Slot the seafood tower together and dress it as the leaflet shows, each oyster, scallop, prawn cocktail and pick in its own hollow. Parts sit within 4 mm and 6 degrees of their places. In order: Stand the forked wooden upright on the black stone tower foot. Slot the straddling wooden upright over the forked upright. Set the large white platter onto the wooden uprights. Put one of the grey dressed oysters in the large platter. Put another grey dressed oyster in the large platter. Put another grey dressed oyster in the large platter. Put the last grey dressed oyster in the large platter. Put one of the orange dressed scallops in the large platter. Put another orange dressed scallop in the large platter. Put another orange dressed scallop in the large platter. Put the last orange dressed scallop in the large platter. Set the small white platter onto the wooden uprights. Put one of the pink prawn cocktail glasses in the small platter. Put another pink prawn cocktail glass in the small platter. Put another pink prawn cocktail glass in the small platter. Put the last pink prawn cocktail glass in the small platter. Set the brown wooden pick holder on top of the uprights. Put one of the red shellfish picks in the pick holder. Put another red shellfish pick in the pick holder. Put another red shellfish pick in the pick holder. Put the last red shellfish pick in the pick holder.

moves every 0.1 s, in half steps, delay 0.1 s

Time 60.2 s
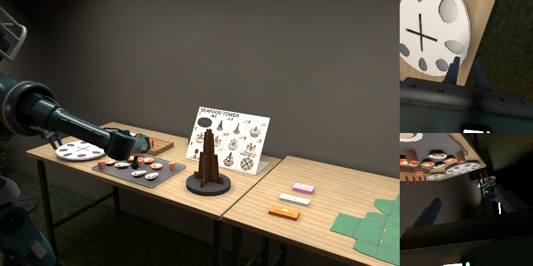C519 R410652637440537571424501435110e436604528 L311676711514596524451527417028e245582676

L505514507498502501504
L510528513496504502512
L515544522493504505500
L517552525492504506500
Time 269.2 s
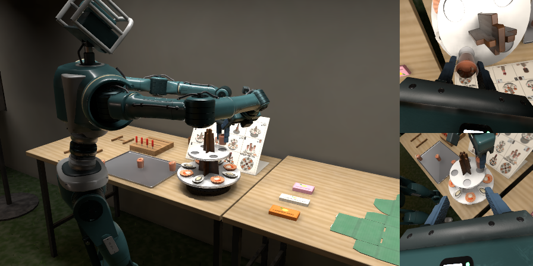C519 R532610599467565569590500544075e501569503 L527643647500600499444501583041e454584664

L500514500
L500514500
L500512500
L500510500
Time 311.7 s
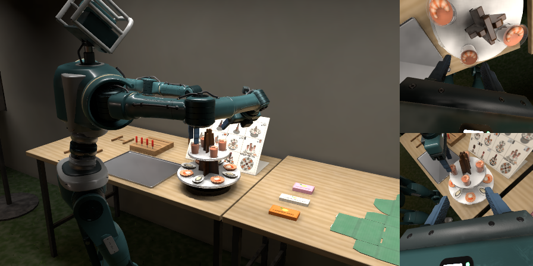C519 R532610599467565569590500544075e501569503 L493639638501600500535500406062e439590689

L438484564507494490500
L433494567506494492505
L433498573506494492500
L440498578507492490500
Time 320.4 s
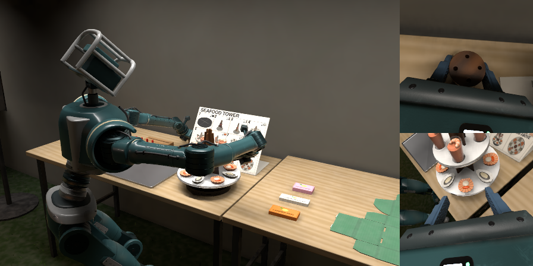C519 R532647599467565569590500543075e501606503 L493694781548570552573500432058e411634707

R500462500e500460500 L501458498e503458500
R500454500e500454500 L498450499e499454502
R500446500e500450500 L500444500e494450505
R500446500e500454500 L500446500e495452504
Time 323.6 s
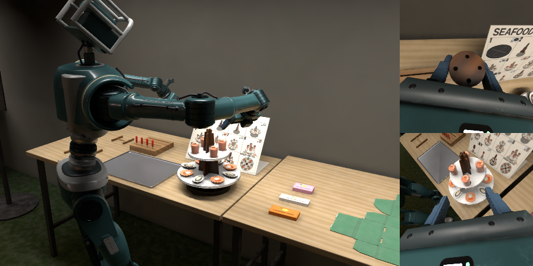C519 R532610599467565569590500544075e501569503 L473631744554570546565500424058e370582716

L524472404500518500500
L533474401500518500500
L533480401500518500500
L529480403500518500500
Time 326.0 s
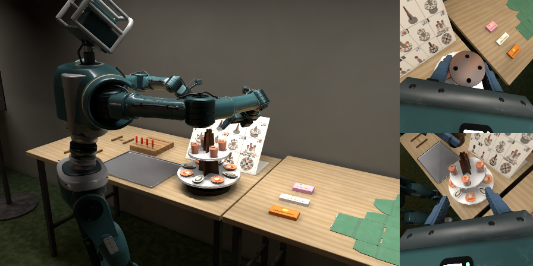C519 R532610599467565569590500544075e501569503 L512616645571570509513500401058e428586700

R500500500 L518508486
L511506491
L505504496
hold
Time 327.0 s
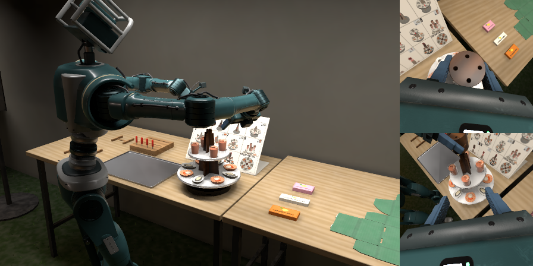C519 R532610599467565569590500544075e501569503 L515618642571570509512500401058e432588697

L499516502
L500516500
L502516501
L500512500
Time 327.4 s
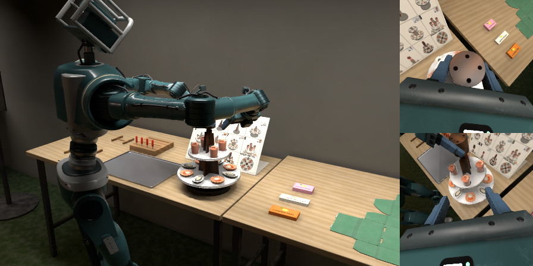C519 R532610599467565569590500544075e501569503 L515622642571570509512500401058e431590697

L497506500
L497502500
hold
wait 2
L502502501
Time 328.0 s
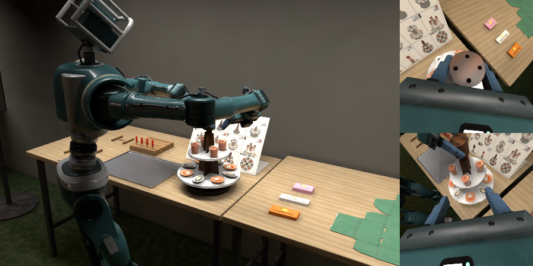C519 R532610599467565569590500544075e501569503 L515623642571570509512500401058e430591697

L502504501
L502506501
L500506500
L500506500
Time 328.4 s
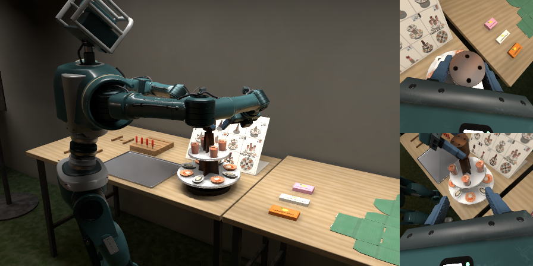C519 R532610599467565569590500544075e501569503 L515624642571570509513500401058e430591697

L500508500
L500510500
L500508500
hold
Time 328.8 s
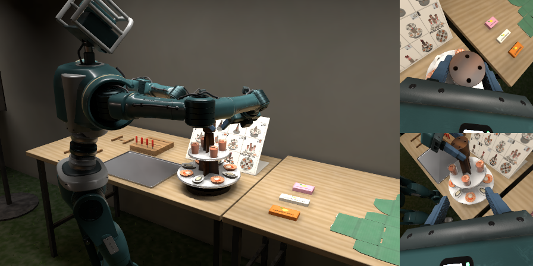C519 R532610599467565569590500544075e501569503 L515626642571570509512500401058e430592697

hold
L499502502
L499504502
L499506502
L499506502
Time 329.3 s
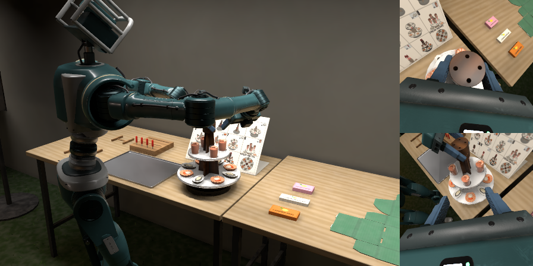C519 R532610599467565569590500544075e501569503 L515627642571570508512499401058e430593697

L500508503
L500508503
L500508503502500501500
L499510502e502496501
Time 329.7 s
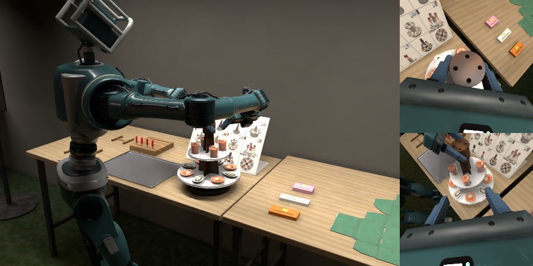C519 R532610599467565569590500544075e501569503 L515628642571570508512499401058e429593697

L502512501
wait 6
L502510501
L502508501
hold
L500506500499500502506
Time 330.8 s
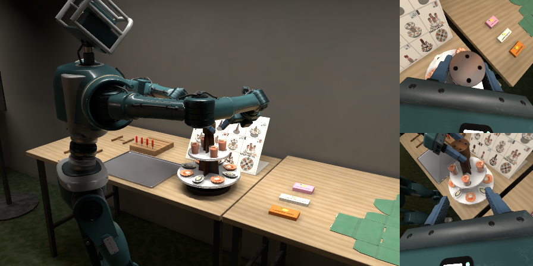C519 R532610599467565569590500544075e501569503 L515628642571570509512500401058e430593697

hold
L502504501499500502514
L500504503499500502509
L500498500500500500500
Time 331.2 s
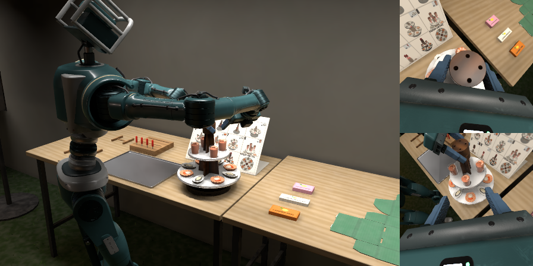C519 R532610599467565569590500544075e501569503 L515629643570571508512499401067e430593697

hold
L498498499500500500506
hold
hold
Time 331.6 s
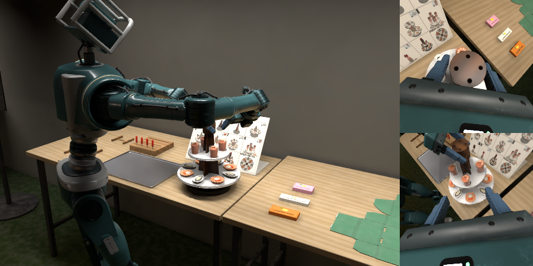C519 R532610599467565569590500544075e501569503 L515628643570571508512499401072e430593697

hold
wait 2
L491490499
L482478497
L473466493
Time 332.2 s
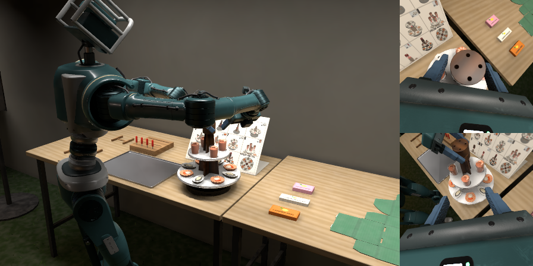C519 R532610599467565569590500544075e501569503 L514627642570571508512499401073e429592697

L464460492
L461460499
L459464510500500503492
L447482533497498510500e462478532
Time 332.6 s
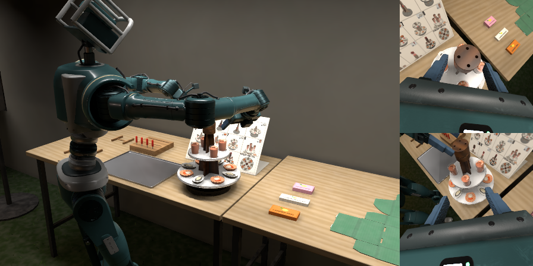C519 R532610599467565569590500544075e501569503 L506618642570571508512499401073e427589700

L436498560496494519492
L432508575495494524500
L432516582494494525492
L432520582494494525500
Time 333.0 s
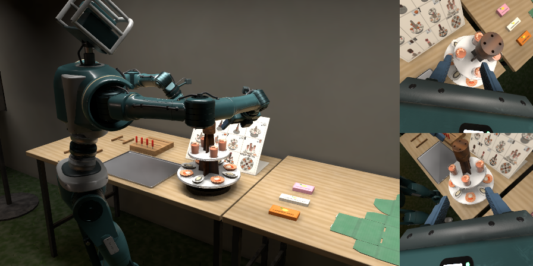C519 R532610599467565569590500544075e501569503 L492618655560580508516499401056e416585708

L432520582494494525492e414482532
L435522581494494523500
L437528582495494521492
L441538583496494519500
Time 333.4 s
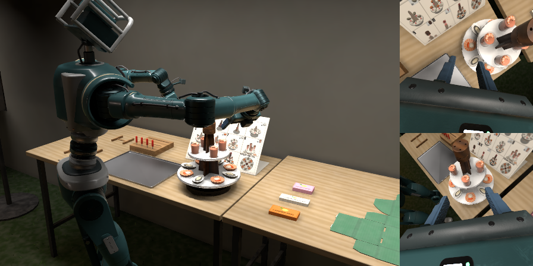C519 R532610599467565569590500544075e501569503 L478623673544589507520497402040e397582715

L449542582497496518495
L452544581497496518500
L452544581496496517500
L449546579496496517500
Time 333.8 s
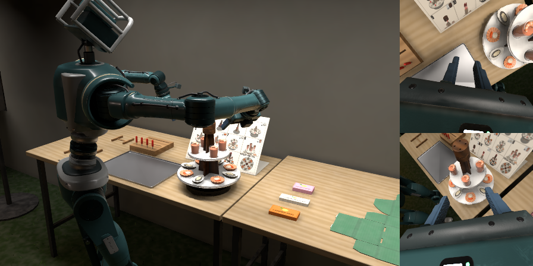C519 R532610599467565569590500544075e501569503 L467631691532595506524498403031e382582717

L447548578498496516500
L450548575498496516500
L452546574497496515497
L451546576497496515500
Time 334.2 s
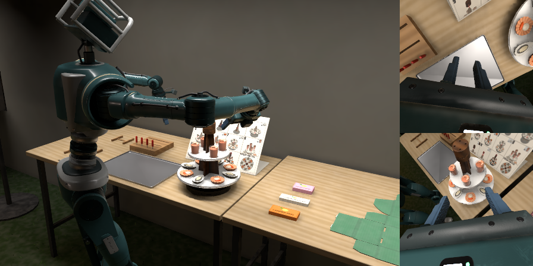C519 R532610599467565569590500544075e501569503 L456642708520598504527498404031e372581716

L448548576496496517496
L446550577497496518500
L447552575498496516500
L455548564499496512500
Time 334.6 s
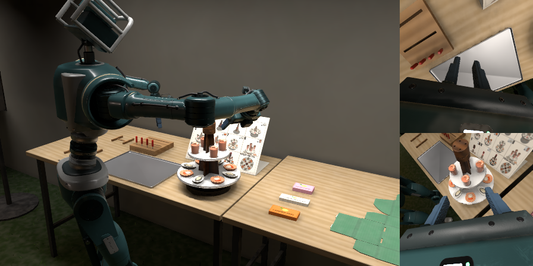C519 R532610599467565569590500544075e501569503 L445652724508600502530499404027e368581716

L465542549499496509500
L476542534
L480542528499500504500e509504501
L481542523
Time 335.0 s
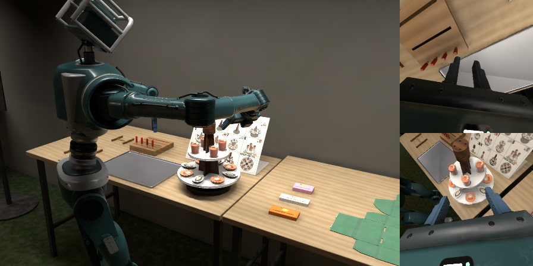C519 R532610599467565569590500544075e501569503 L438662734502600500532500405027e368583716

L485536521500500503500
L486530517
L491520513
L495510507500498500500
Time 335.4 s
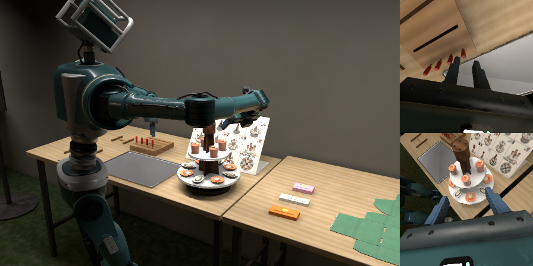C519 R532610599467565569590500544075e501569503 L435669739500600500532500405027e370585716

hold
hold
L500506500
L499514502
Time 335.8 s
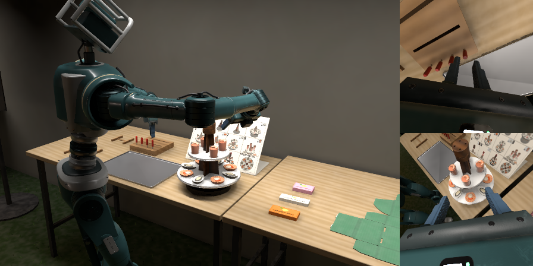C519 R532610599467565569590500544075e501569503 L434670739500600500532500405027e370585716

L499520502
L500524503
L499526502
L497526500
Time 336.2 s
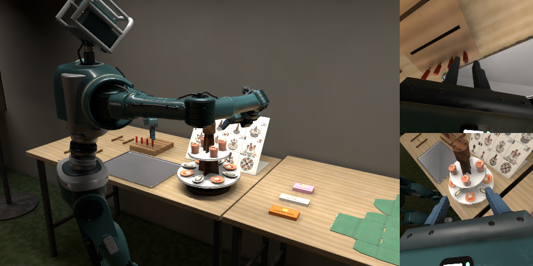C519 R532610599467565569590500544075e501569503 L434675740500600500532500405027e371587716

L497526500502502501500
L499526502
L499520502
L499512502
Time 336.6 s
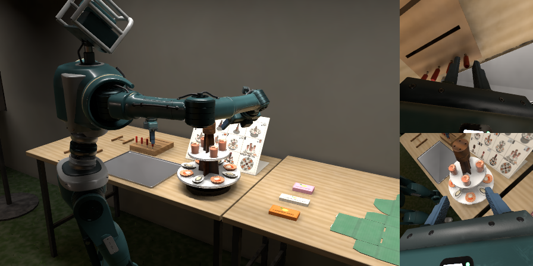C519 R532610599467565569590500544075e501569503 L434681740500600501531501405027e373589715

L500506503
L500502500
hold
hold
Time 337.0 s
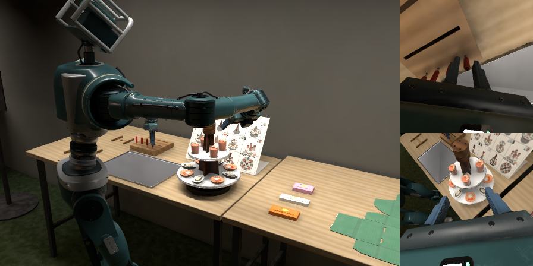C519 R532610599467565569590500544075e501569503 L434682740500600501531501405027e374590715

L500500500500500500497
hold
L500500500500500500497
hold
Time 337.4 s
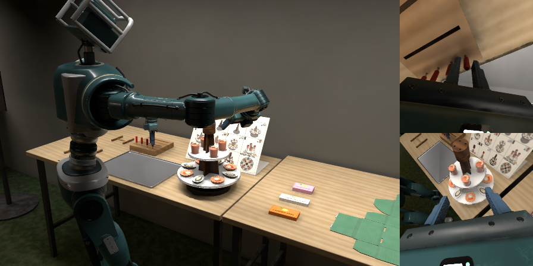C519 R532610599467565569590500544075e501569503 L434682740500600501531501405021e374590715

L500500500500500500497
hold
L500500500500500500497
hold
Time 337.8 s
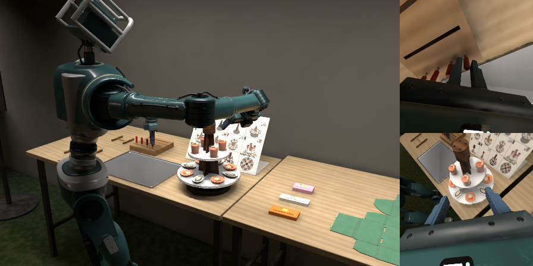C519 R532610599467565569590500544075e501569503 L434682740500600501531501405015e374590715

L500500500500500500497
hold
L500500500500500500497
hold
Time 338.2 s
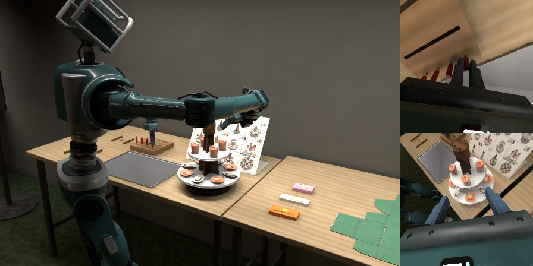C519 R532610599467565569590500544075e501569503 L434682740500600501531501405012e374590715

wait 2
L500492500
L500484500
L500478500
L500474500
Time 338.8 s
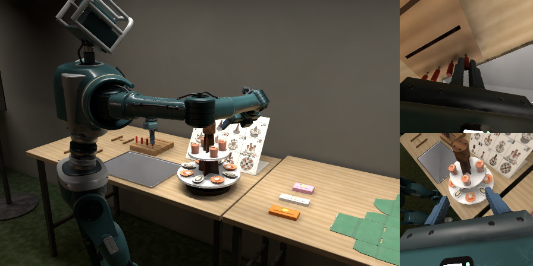C519 R532610599467565569590500544075e501569503 L433680740500600501531501405011e373589715

L500464500
L500454500
L501446498
L503442495
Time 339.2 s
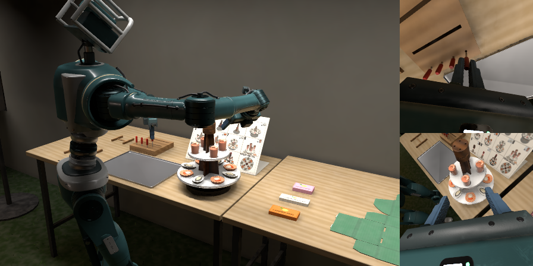C519 R532610599467565569590500544075e501569503 L434672740500600501531501405011e370586715

L512432486
L522422476
L527418465
L530416458
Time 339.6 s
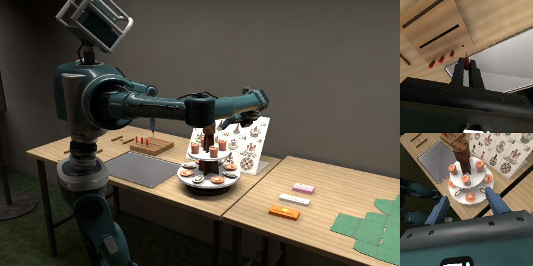C519 R532610599467565569590500544075e501569503 L436658737500600501531501405011e367582716

L530416455497498500500
L531416453e514482505
L532418454
L536424452
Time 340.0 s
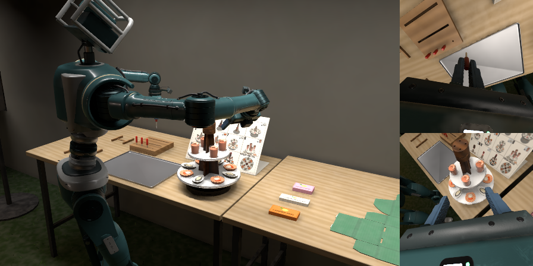C519 R532610599467565569590500544075e501569503 L442639727500600500532500405011e369578716

L544436445
L551446438
L557456433
L564458430
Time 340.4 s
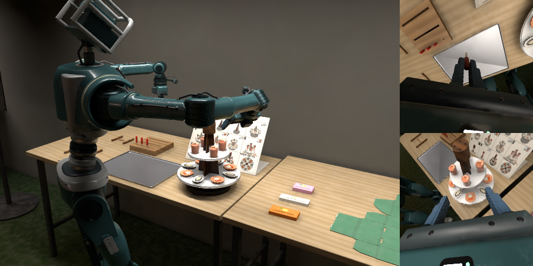C519 R532610599467565569590500544075e501569503 L452624716500600500532500405011e377577717

L563458429
L561456431
L561456431e578482487
Re500498500 L559458434
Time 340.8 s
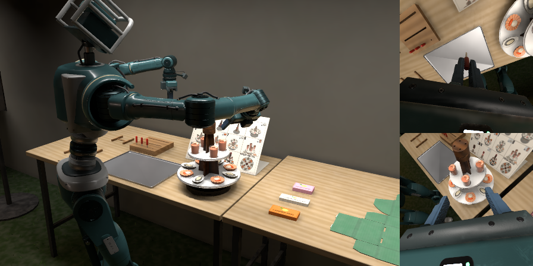C519 R532610599467565569590500544075e501569503 L465615700500600500532500405011e394576716

L560462432e577478478
Re500508500 L561464431e575464474
L564462428e574454469
Re500506500 L561470428e571458462
